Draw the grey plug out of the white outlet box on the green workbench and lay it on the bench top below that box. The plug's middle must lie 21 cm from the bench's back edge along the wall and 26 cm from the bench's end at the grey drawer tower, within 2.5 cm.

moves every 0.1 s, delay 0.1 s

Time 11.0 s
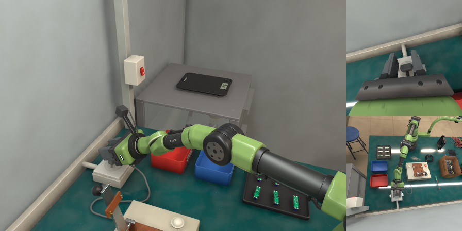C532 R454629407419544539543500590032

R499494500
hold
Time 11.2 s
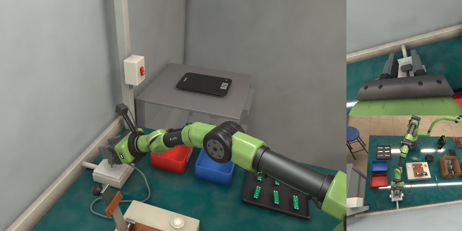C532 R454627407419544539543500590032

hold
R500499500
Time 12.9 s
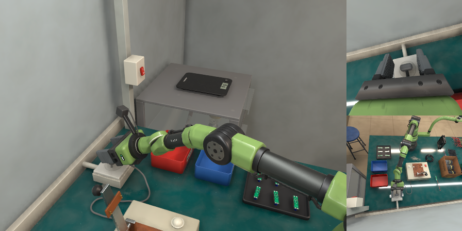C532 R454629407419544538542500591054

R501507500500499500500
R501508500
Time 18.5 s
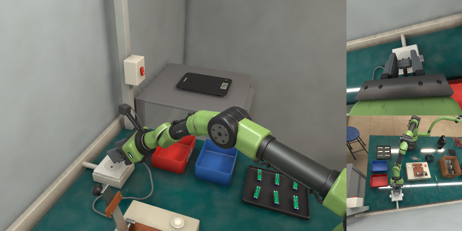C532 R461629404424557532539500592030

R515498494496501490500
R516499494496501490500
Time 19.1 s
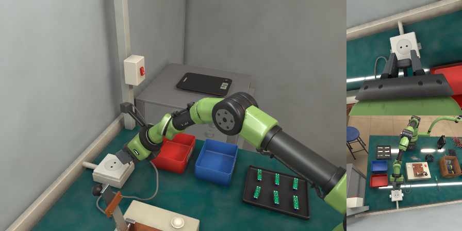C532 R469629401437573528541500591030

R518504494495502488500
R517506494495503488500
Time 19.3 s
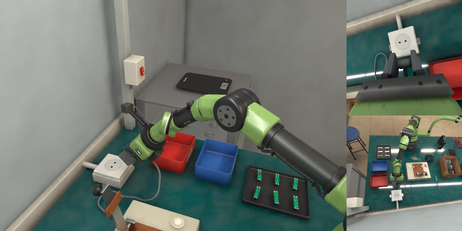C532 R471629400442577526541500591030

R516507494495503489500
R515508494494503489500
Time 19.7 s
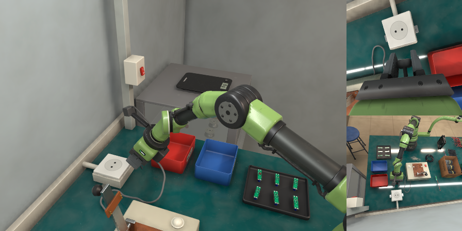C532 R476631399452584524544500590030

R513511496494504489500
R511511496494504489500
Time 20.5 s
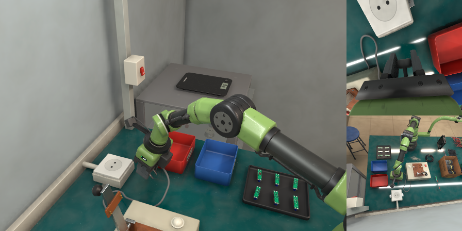C532 R483639396476596515553500585030

R504511499496504494500
R503510499496504494500
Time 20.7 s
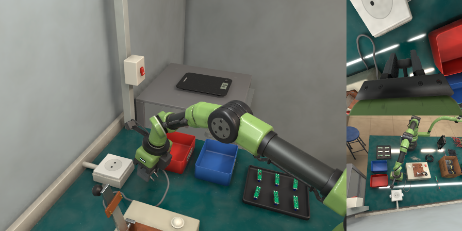C532 R484641396480597513555500583030

R502509499497503495500
R501506499
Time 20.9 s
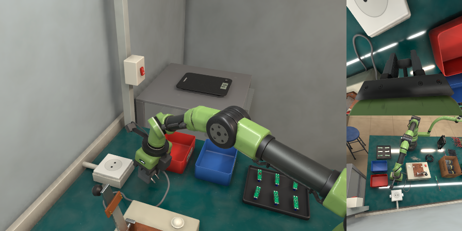C532 R484643396484598511557500582030

R500503499499501498500
R500501500
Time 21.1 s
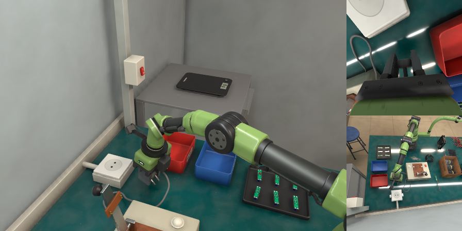C532 R484644396486598510558500581030

hold
hold
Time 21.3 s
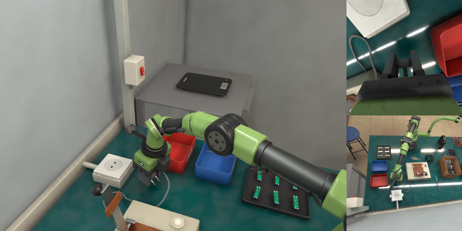C532 R484644396486599510558500581030

hold
R500501500
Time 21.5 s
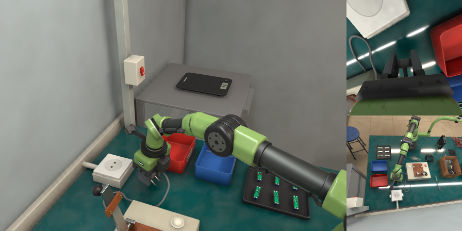C532 R484644396486599510558500581030

R500504500
R500506500
R500507500
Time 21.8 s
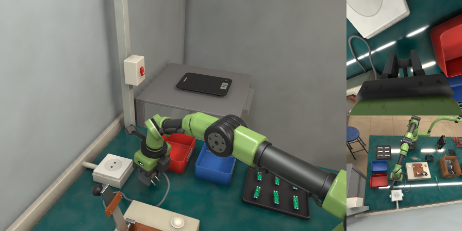C532 R484645396487599510558500581030

R500507500
R501507500
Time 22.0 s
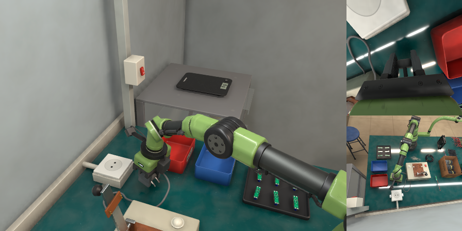C532 R484646396486599510558500581030

R501506500
R500505500
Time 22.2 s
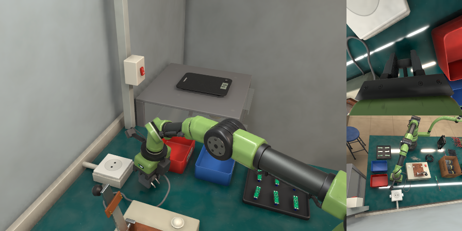C532 R485647396487599510558500581030

R500504500
R500504500
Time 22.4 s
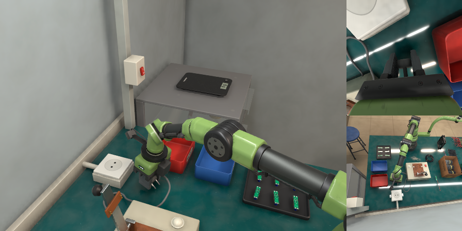C532 R485648396486599510558500581030

R500503500
R500503500
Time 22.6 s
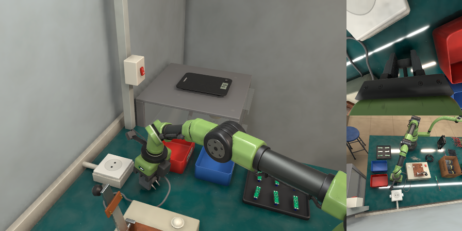C532 R485649396486599510558500581030

R500503500
R500503500
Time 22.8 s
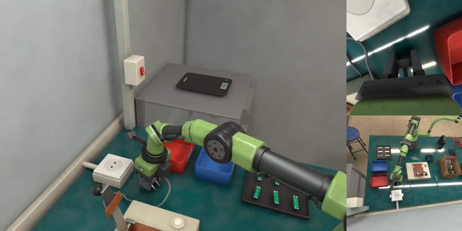C532 R485649396486599510558500581030

R500503500
hold
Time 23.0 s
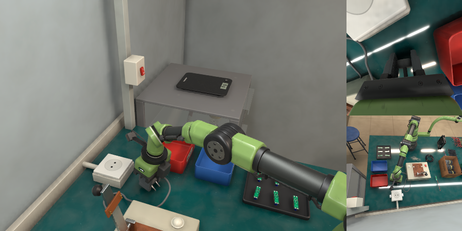C532 R485650396487599510558500581030

R500500500
hold
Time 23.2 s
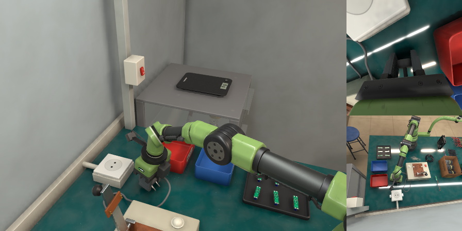C532 R485650396487599510558500581030

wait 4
R500500500500500500515
R500500500500500500512
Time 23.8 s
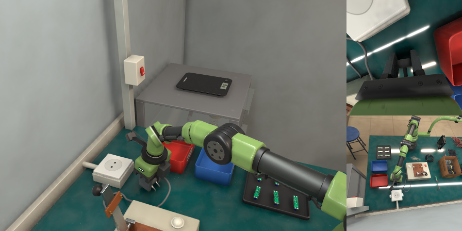C532 R485650396487599510558500581030

hold
hold
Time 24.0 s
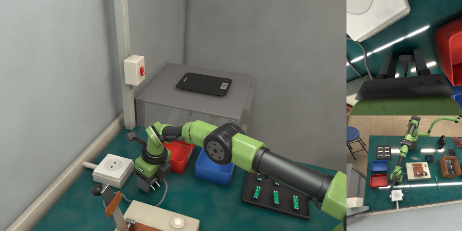C532 R485650396487599510558500581042

hold
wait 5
R500496500500500500530
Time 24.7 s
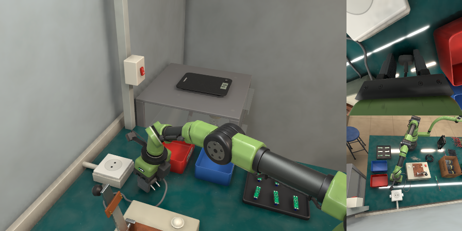C532 R485650396487599510558500581042

R500491500
R500485500
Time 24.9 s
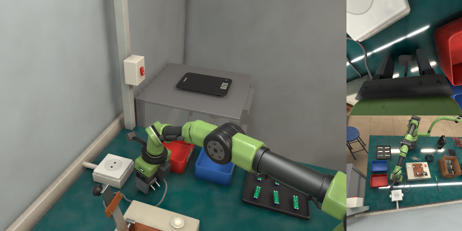C532 R485649396487599510558500581065

R500481500
R500477500
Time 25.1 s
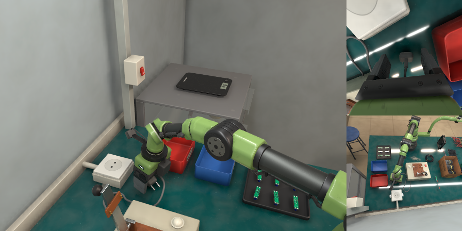C532 R485646396486599510558500581072

R501474499
R502472498
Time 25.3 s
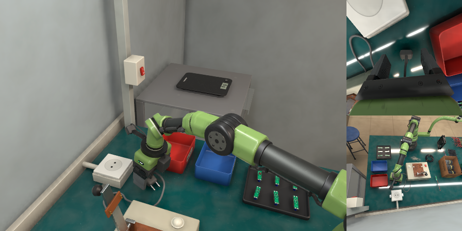C532 R485642396486599510558500581072

R502470498
R503470498
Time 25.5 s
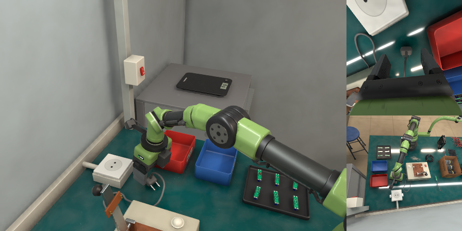C532 R485638395486599510558500581072

R504470497
R504471497
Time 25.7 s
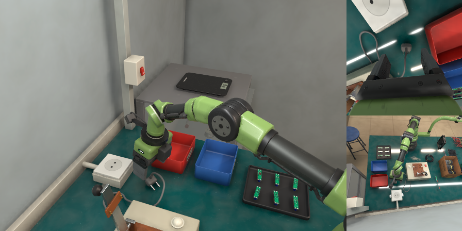C532 R485633395486599510558500581072

R505472497
R505474497
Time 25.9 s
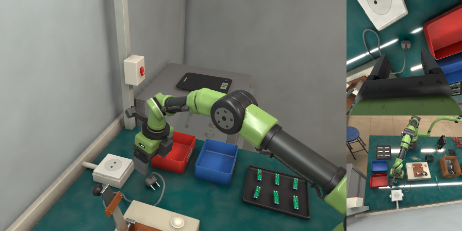C532 R486627394486599510558500581072

R505477497
R505480497
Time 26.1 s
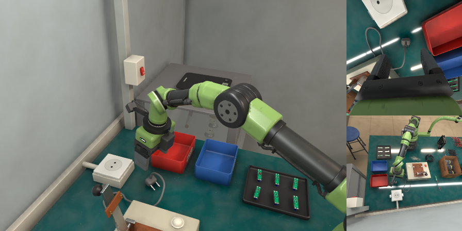C532 R487623394486599510558500581072

R505483497
R504486497
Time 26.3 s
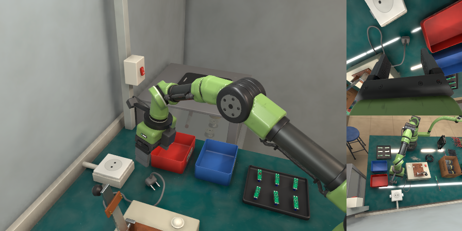C532 R488621394486599510558500581072

R504489497
hold
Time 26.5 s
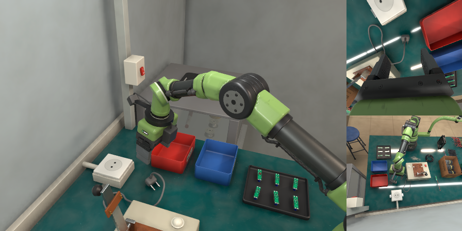C532 R488618393486599510558500581072

hold
hold
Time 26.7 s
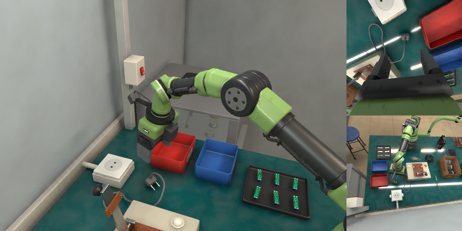C532 R489617393487599510558500581072

hold
hold
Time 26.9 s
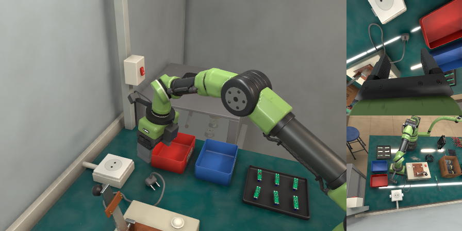C532 R489617393487599510558500581072

hold
hold
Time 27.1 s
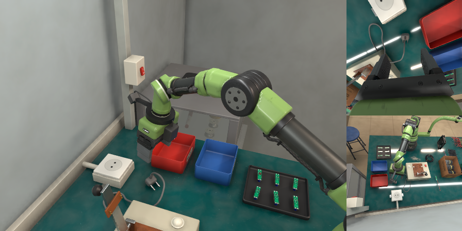C532 R489617393487599510558500581072

hold
hold
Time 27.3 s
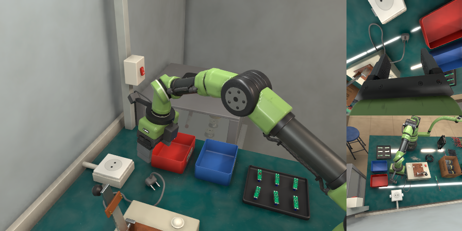C532 R489617393487599510558500581072

hold
hold
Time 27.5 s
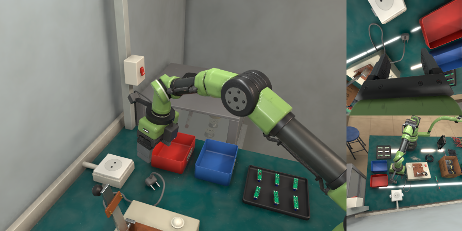C532 R489617393487599510558500581072

done
